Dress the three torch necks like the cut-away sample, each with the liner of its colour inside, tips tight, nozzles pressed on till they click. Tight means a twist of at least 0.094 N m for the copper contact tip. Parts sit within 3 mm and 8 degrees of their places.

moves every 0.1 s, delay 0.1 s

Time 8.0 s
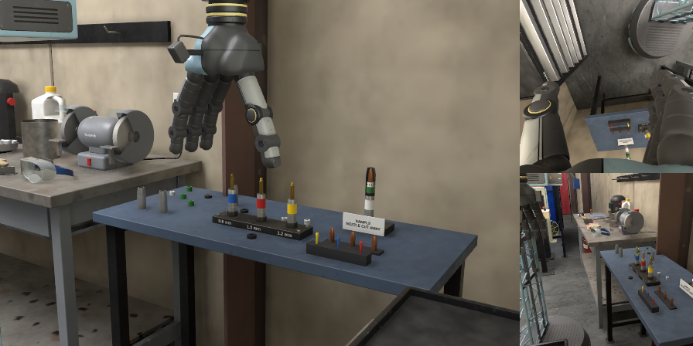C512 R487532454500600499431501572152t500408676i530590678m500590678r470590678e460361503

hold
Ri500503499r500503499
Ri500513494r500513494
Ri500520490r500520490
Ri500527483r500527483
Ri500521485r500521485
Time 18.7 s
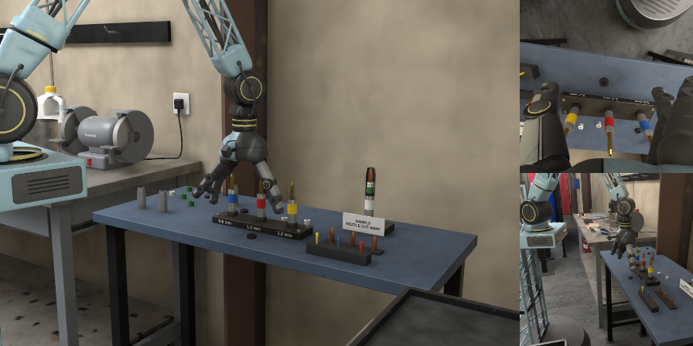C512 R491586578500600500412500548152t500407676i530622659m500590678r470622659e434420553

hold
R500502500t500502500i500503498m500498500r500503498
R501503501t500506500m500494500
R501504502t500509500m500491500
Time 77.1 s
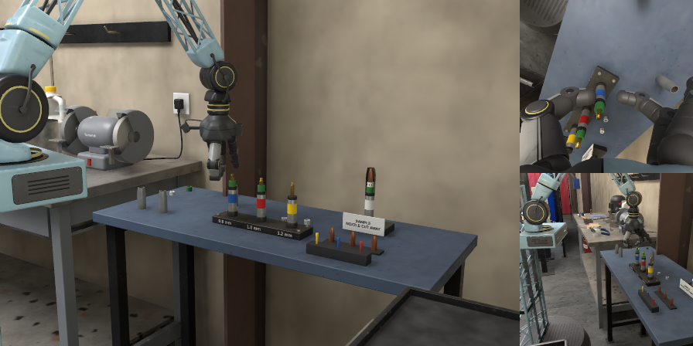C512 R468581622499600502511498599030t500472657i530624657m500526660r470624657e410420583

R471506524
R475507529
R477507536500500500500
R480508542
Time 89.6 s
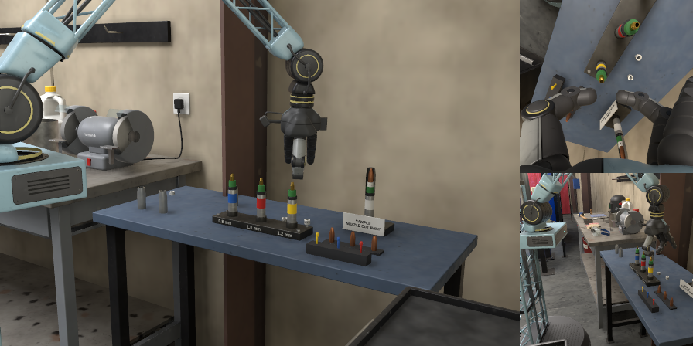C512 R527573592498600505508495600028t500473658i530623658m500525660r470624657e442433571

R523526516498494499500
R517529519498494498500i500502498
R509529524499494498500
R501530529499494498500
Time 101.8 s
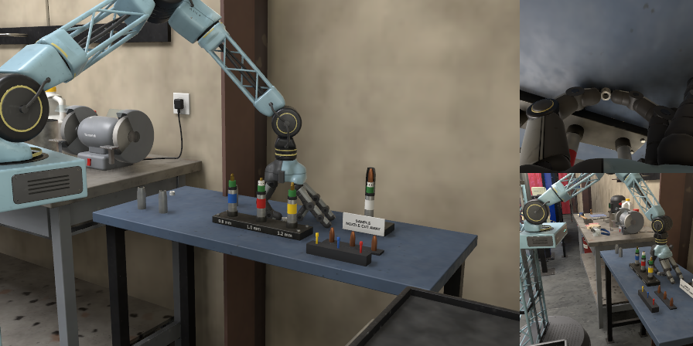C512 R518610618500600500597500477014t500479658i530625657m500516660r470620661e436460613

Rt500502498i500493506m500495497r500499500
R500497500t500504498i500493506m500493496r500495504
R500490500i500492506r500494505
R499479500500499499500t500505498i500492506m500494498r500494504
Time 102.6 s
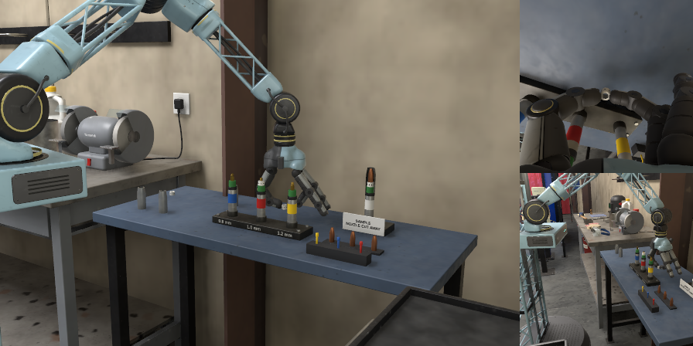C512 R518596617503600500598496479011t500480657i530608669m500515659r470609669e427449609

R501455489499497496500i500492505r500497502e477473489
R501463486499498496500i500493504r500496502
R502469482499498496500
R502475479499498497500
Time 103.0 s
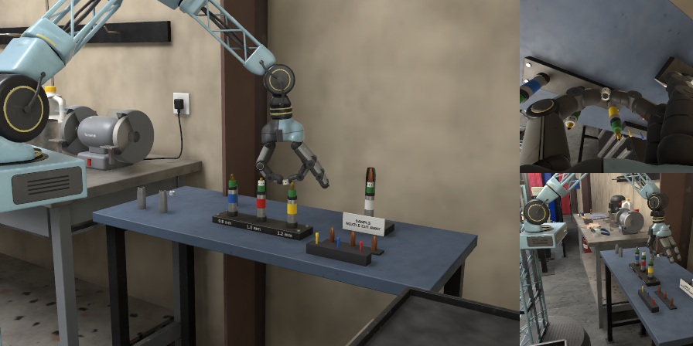C512 R519579612510599499598490482011t500480658i530599675m500515659r470604673e419439604

R503480475499498497500r500497502
R504487470498498497500i500499500r500496502
R503489465499498497500
R503493465499498497500i500499500r500499500
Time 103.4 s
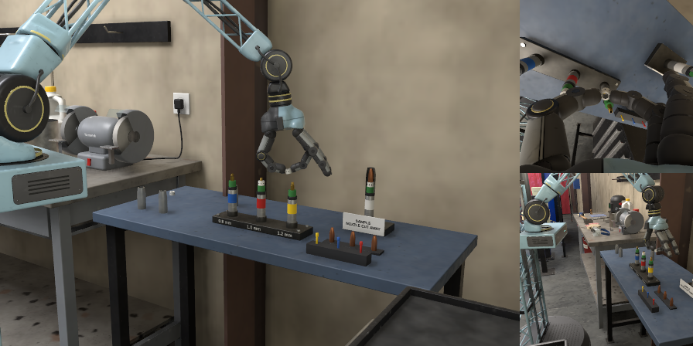C512 R520571601515599498598485485011t500480658i530597675m500515659r470599675e418433597

R504498470499499498500i500497501r500499500
R503505480499499499500r500498501
R501509490
R500509495r500497501
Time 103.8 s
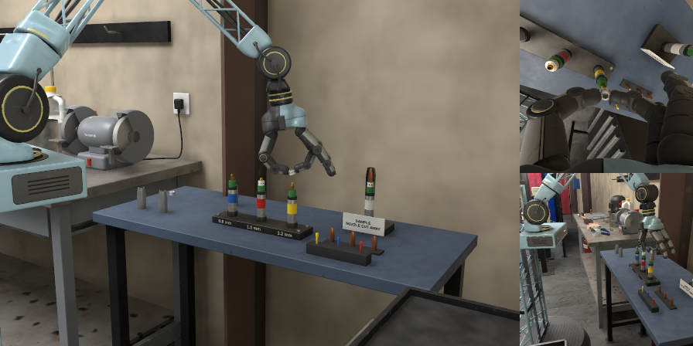C512 R521571591517599498598483487011t500480658i530595676m500515659r470598675e420431593

hold
hold
hold
hold
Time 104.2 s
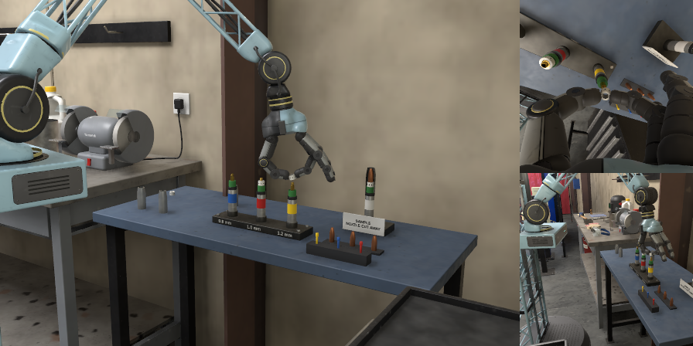C512 R521573590517598498598483487011t500480658i530595676m500515659r470595676e421431594

hold
R500502501500500504500
R500503501500500509500e512511505
R501505500
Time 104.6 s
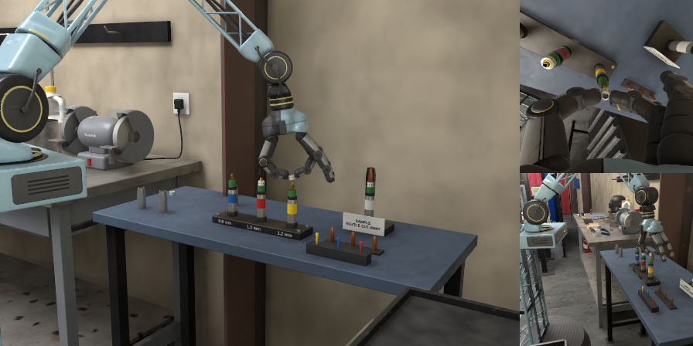C512 R521574590512599498598488487011t500480658i530595676m500515659r470595676e423433594

R501505500
R500504500500500501500
R500504500
R500505500
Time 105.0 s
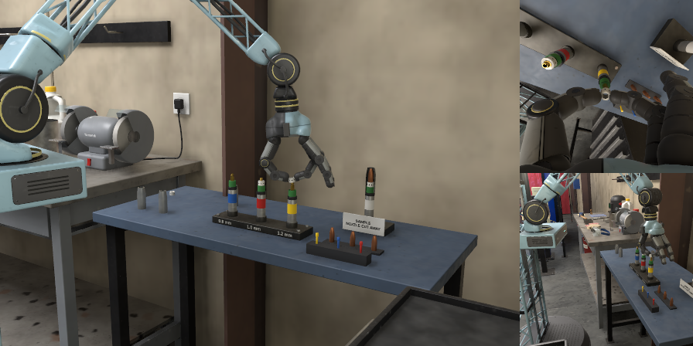C512 R521576590508600497599491487011t500480658i530595676m500515659r470595676e425435595

R498504500
R499503500
R500503500501500502500
R500502500501500503500
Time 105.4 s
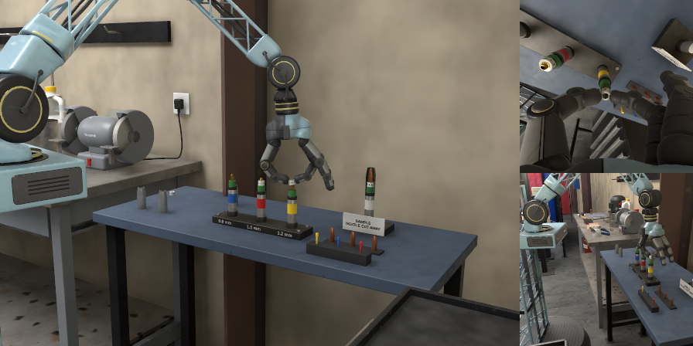C512 R521577590507600498599493487011t500481657i530595676m500515659r470595676e426436595

R501501500501500503500
R502501500500500503500
R502501500500500504500
R502502500501500507500
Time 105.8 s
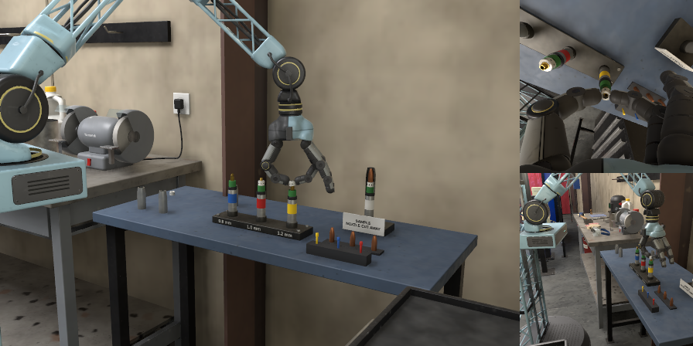C512 R521578590503600498599497487011t500480657i530595676m500515659r470595676e429437595

R501503499502500509500
R501504499501500508500
R501504499501500506500
R500503501
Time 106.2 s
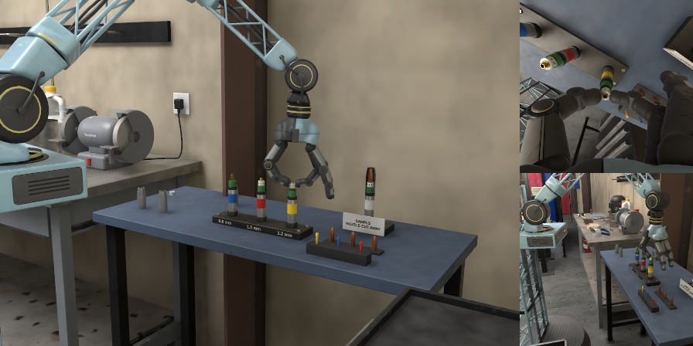C512 R521579590493600500599507487011t500480658i530595676m500515659r470595676e434441594

R500504500t500504498m500495498
R500504500t500501499m500498499
Rt500499500m500501500
hold
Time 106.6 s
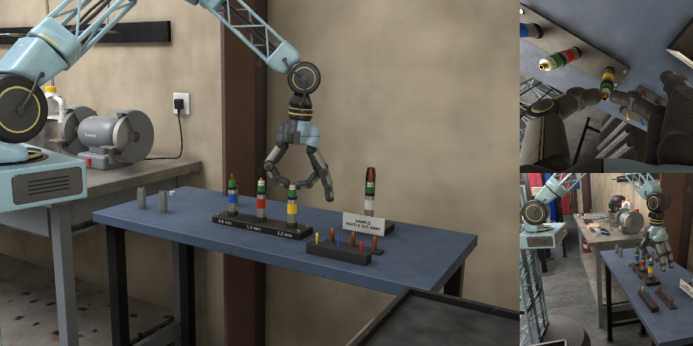C512 R521580590492600500599508487013t500480658i530595676m500515660r470595676e435442594

Rt500499500m500501500
Rt500499500m500501500
Rt500497500m500503500
Rt500493500i500510495m500507500r500510495
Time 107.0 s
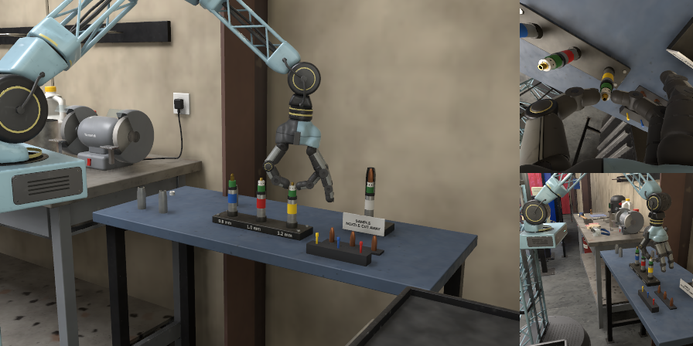C512 R521580590492600500599508487016t500478658i530595676m500517660r470595676e435442594

Ri500517491r500517491
Rt500497500i500517490r500517490
Ri500516489m500502500r500516489
R500494500t500501500i500514490r500513490
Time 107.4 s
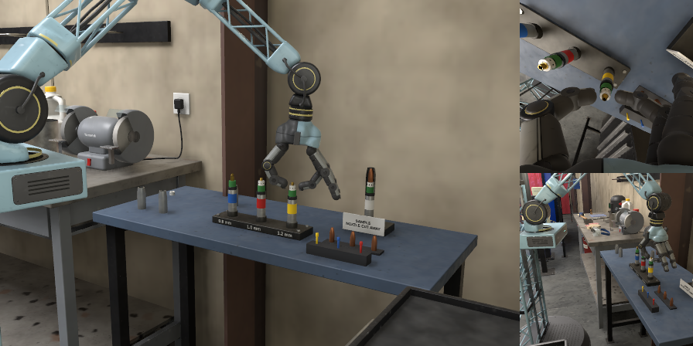C512 R521580590492600500599508487027t500473657i530613666m500523660r470614665e435442594

R499487500i500510492r500510492
R497480502i500506495r500506495
R493478505500499500500
R488479510
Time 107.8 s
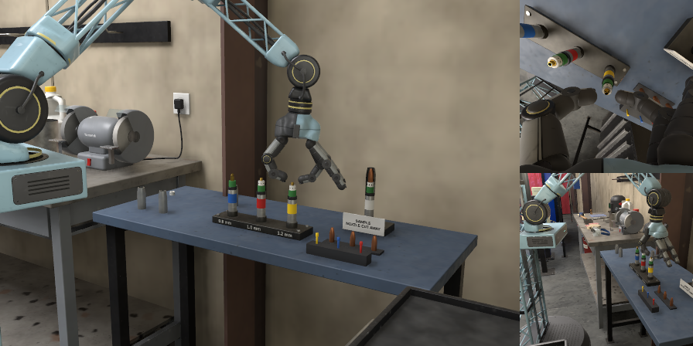C512 R520572592492600500599508488027t500474657i530624657m500524660r470624657e432438593

R482482514500498500500
R476487518500498500500e476488505
R472492522500497500500
R466498528500497500500
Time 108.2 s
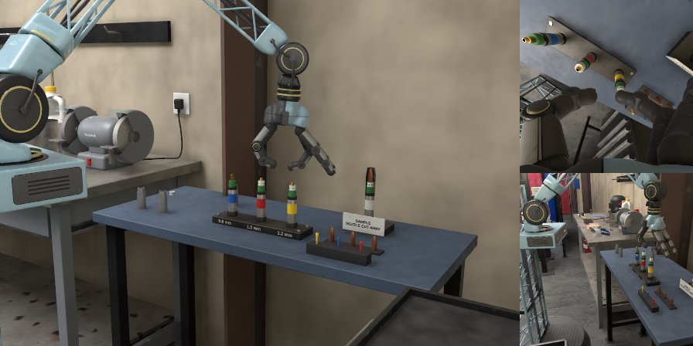C512 R511568598492600500599508490027t500474657i530625657m500524660r470624657e423432594

R461502531500496500500
R456506533500496499500
R455509535500495499500
R455510536500495499500
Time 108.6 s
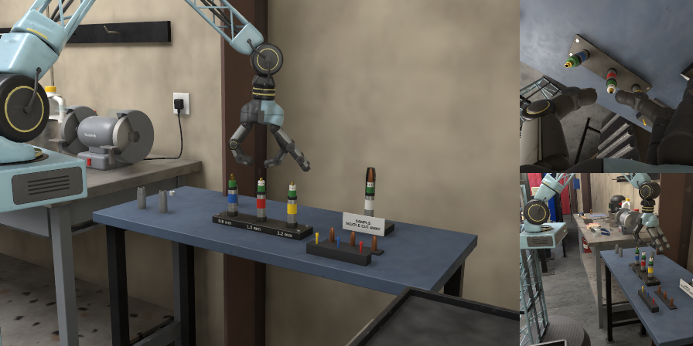C512 R492571613494600500600506497027t500474657i530625657m500524660r470624657e411428596

R456511535500495500500e472496511
R455511535500495500500e472498511
R454512535500494499500e473498510
R455511536501494499500e474498508
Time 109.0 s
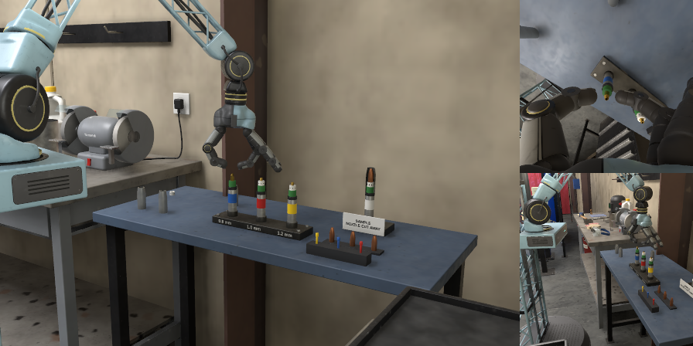C512 R477575625495600499600505503027t500474657i530625657m500524660r470624657e400427600

R455511535501494499500
R456511535501494499500
R455511535500494499500
R456511536500494499500
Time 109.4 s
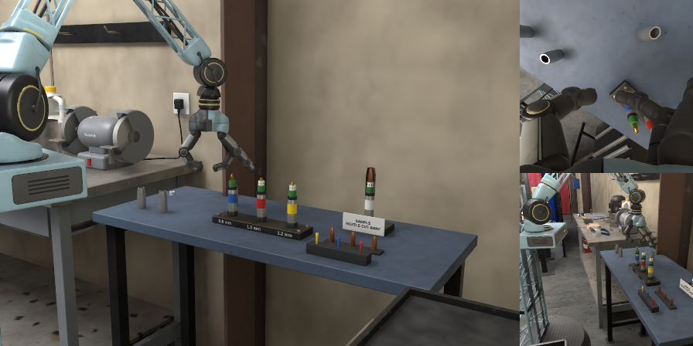C512 R459579639497600500599503512027t500474657i530625657m500524660r470624657e390427603

R457511537500494499500
R459512539501494499500e475509515
R461511540501494499500
R465511542500495500500
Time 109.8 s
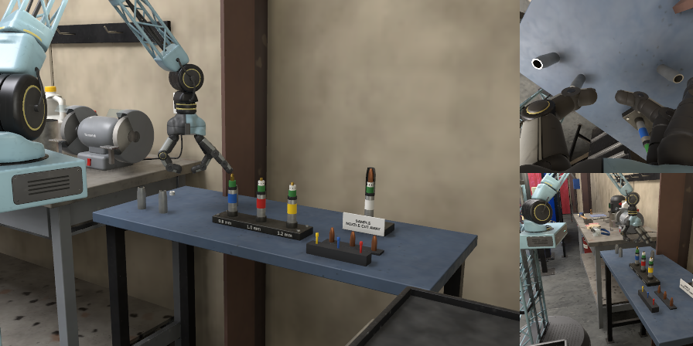C512 R442584655499600500598501520027t500474658i530625657m500524660r470624657e379430609

R470510542500495500500
R477510542500496500500
R482509542501496499500
R488509544501497499500
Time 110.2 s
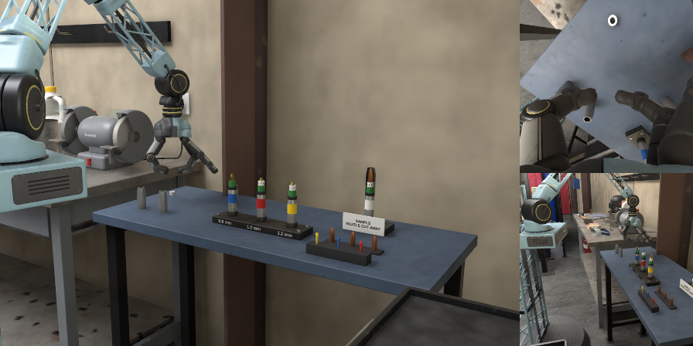C512 R432588672499600499597501526027t500474658i530625657m500524660r470624657e373437617

R492511546501497499500
R494514544501497500500
R496518538501497500500e498527523
R498522527e499525520
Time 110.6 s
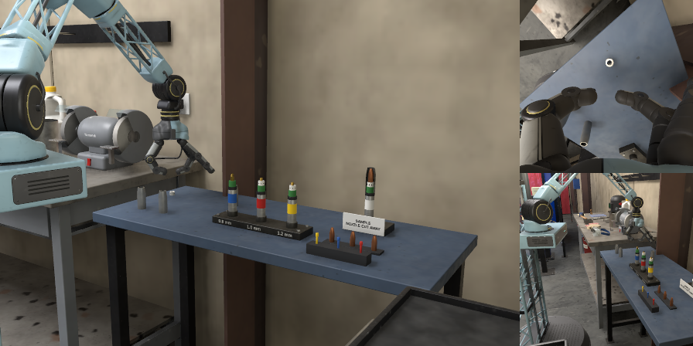C512 R429593689500600499595500530027t500474658i530625657m500524660r470624657e372447626

R499525517501499499500
R500523508
R500518502501499500500
R500511500
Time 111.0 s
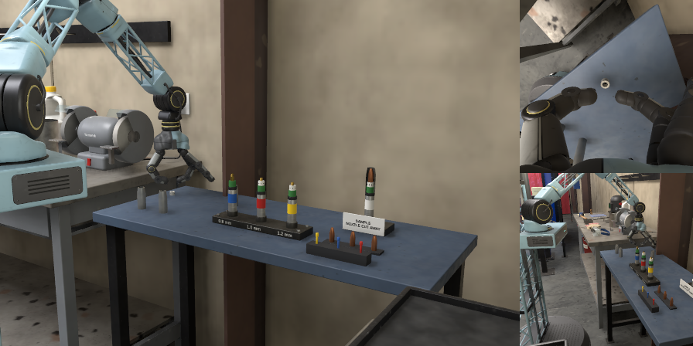C512 R429603694500600499595500532027t500474658i530625657m500524660r470624657e372455631

R500505499
hold
hold
hold
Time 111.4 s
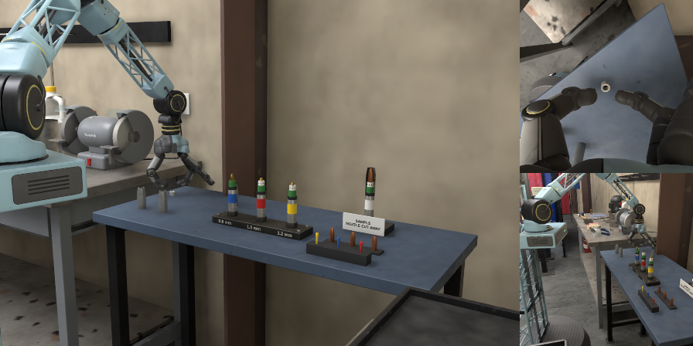C512 R429603694500600500595500532027t500474658i530625657m500524660r470624657e373455632

hold
R500506500
R500512500t500502500m500499500
R500515499t500501500
R500512499t500502499i500496503m500496498r500497503
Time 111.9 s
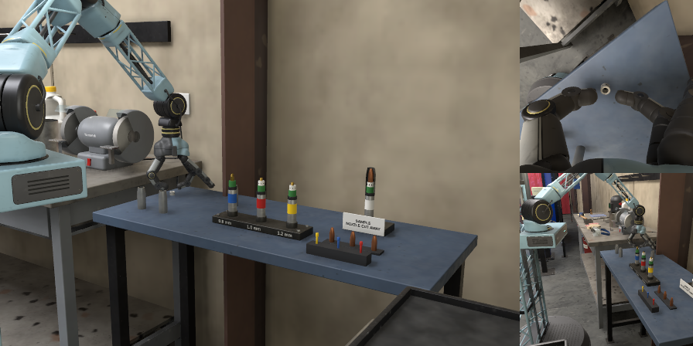C512 R429608694500600499595500532025t500475657i530624657m500523660r470624657e374457633

R499509499t500502500i500500499m500498500r500501500
R500507500t500504501i500501499m500496501
Rt500504501m500496501
Rt500504500m500495500
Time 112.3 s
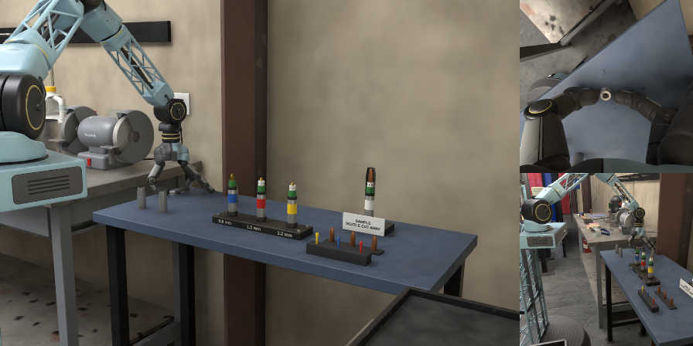C512 R429610694500600499595500532017t500478658i530625657m500518660r470624658e374459634

Rt500504500m500495500
Rt500504500m500495500
Rt500500499i500499501m500498499
Rt500501498i500495504m500496497r500498502
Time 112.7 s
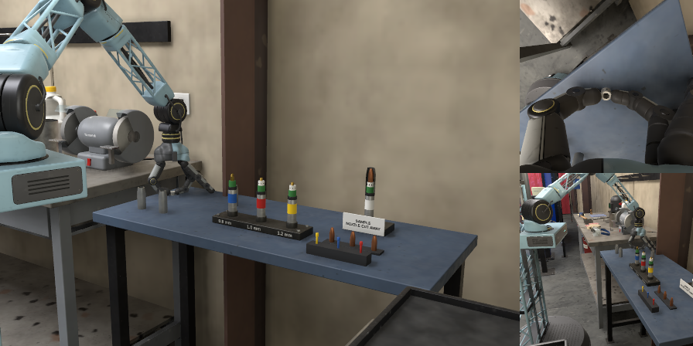C512 R429610694501600500595500532013t500480659i530624657m500516661r470624658e374459634

Rt500503497i500493506m500493495r500493505
R500497499i500492506m500494496r500490508
R500491498t500505498i500492506m500493497
R502485492i500492506r500492506
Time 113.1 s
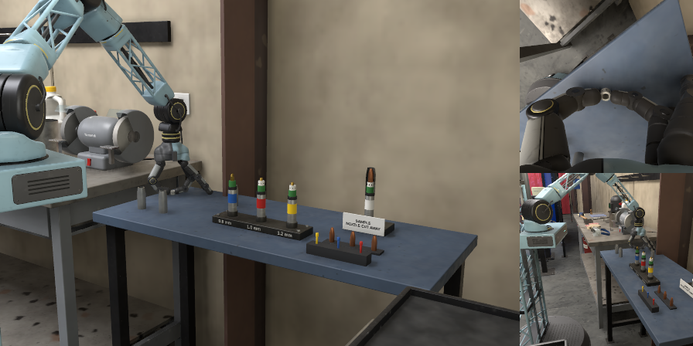C512 R429609694501600500595500532012t500480657i530616664m500515659r470615665e374458633

R506482482500500499500i500492505r500492505
R511480470i500492505r500492505
R514477460500499498500i500492505r500492505
R517477453501499498500i500492505r500492505
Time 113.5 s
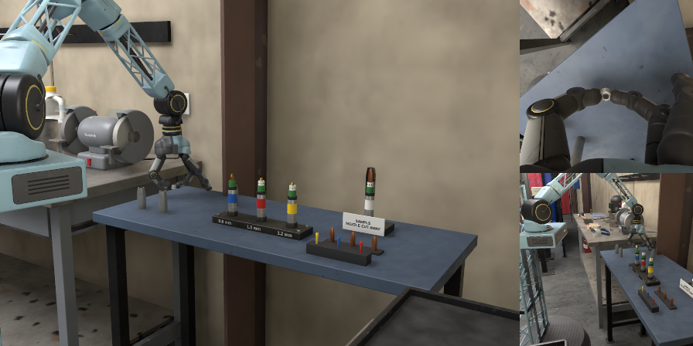C512 R433601683502600500595498532012t500480657i530606670m500515659r470606671e375448627

R518477450501498498500i500492504e505468473
R520478449500499497500i500492504e505470472
R521478451500498497500e506472472
R523479452500498497500
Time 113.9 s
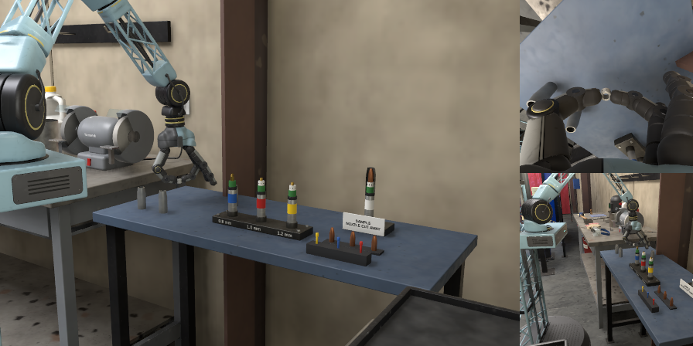C512 R440592663506600502594494534012t500480657i530597675m500515659r470600675e378435615

R526479453501498497500
R529479454501499497500
R531478456500499497500
R534479458500498497500
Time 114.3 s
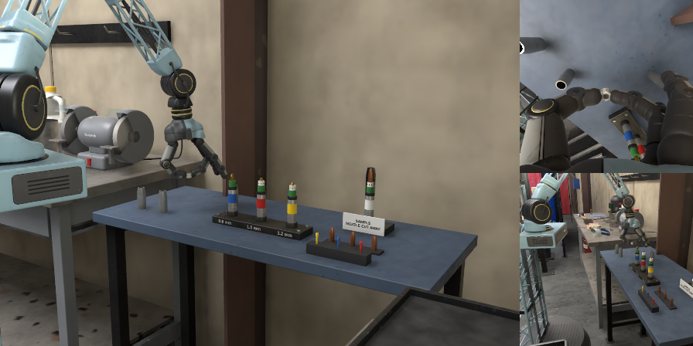C512 R452584645510599505593489536012t500480657i530595676m500515659r470600675e384425602

R536479461500498497500
R539479462500498497500
R540480463500499497500e513489479
R539482466500499497500e513492482
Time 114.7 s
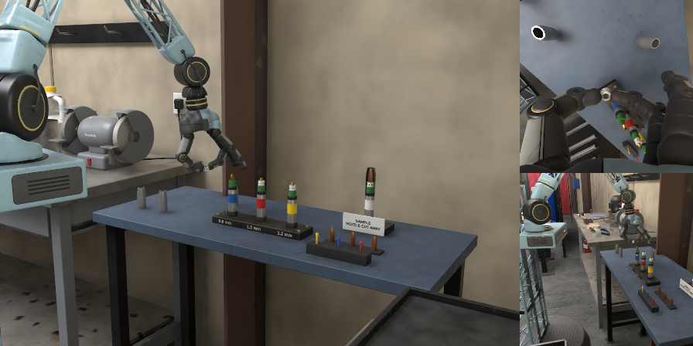C512 R469574628514599506591485539012t500480657i530595676m500515659r470600675e391419591

R536485470e513494484
R531489474500499498500e514496487
R524495480e512498491
R516501486e510500497
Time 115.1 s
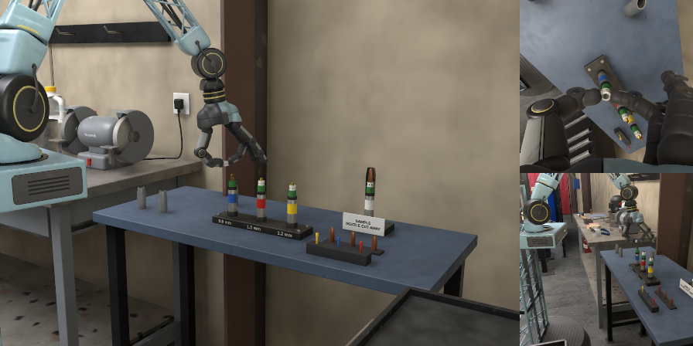C512 R480571618516599507590483540012t500480657i530595676m500515659r470600675e396417586

R508507493
R503508497
hold
hold
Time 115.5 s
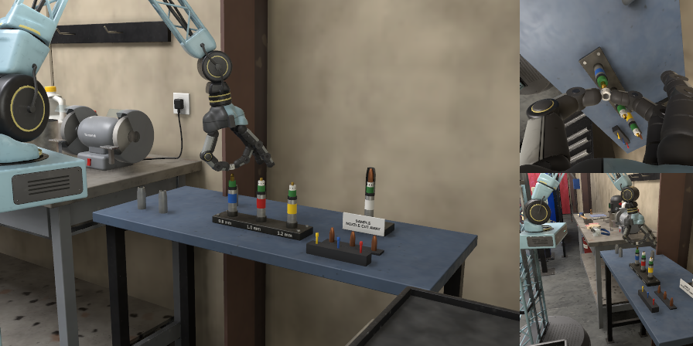C512 R482573616516599506590483540012t500480657i530595676m500515659r470600675e399418586

hold
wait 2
R500502500
R500505501499501499500
R500506501
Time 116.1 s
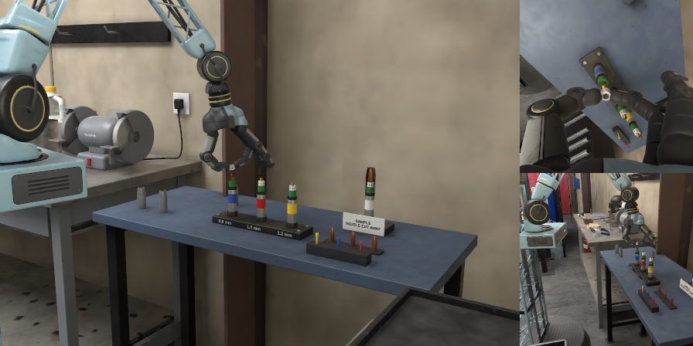C512 R482574616516598506590483539012t500480657i530595676m500515659r470600675e399419587

R500505501
R500504499
R500505499
R499505500
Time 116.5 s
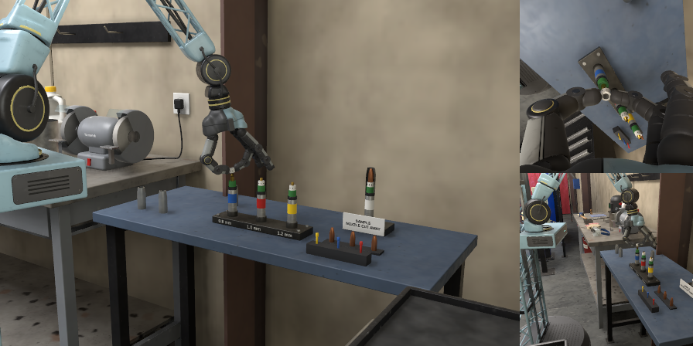C512 R482576617517598505590482539012t500480657i530595676m500515659r470600675e400420589

R499504500
R499503499
R500502499500500502500
R500502500
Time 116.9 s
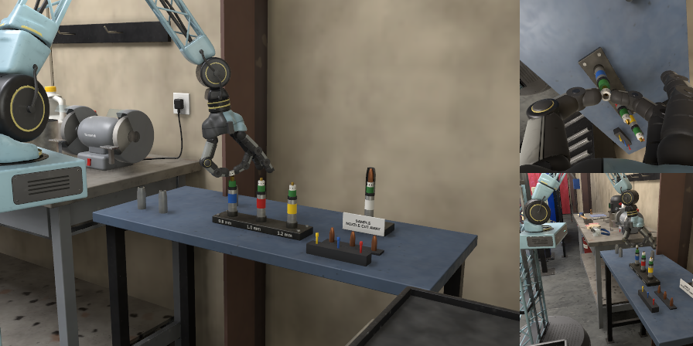C512 R481577617517598505590482539012t500481657i530595676m500515659r470600675e401420589

R501502500499500503500
R501501501498500503500
R502501501498500504500
R502502501498500506500
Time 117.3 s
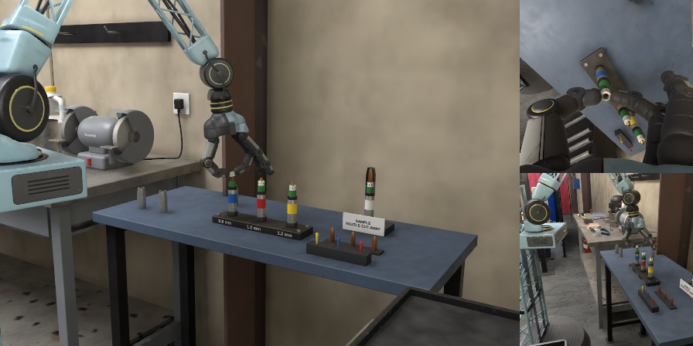C512 R481578617513599503591487539011t500481657i530595676m500515659r470600675e402422591

R502503500497500508500
R501504500497500508500
R500504500497500506500
R500503500
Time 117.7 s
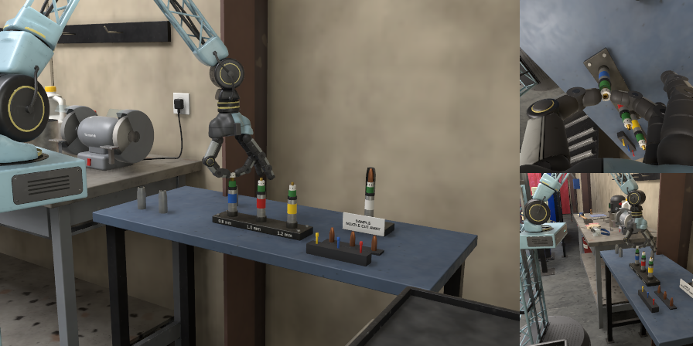C512 R482579617502600499592498540011t500481657i530595676m500515659r470600675e406425594

R500503500t500503499i500499500m500494498
R500504500t500501499m500497499
R500503500t500499500i500501500m500500499
Ri500501500m500501500
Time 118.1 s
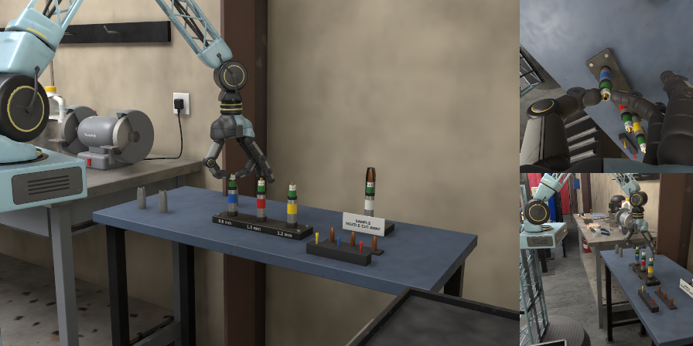C512 R482580617502600499592499540013t500480657i530595676m500516660r470600675e407426595

Rt500499500
Rt500499500m500501500
Rt500498500m500502500
Rt500493501i500507497m500507500r500506497
